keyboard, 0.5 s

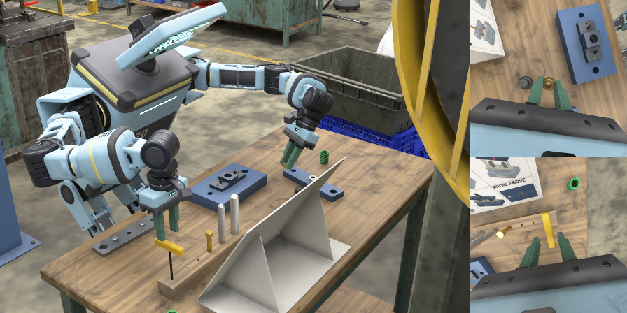R -161 764 1108, 2 100 -2, -59 -1 -81, 35. L 150 821 1546, -43 88 -20, -43 0 90, 22. Base. Camera 940, 0 46 89, 100 1 0

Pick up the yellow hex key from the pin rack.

R> d1 f14 s2 L> x22
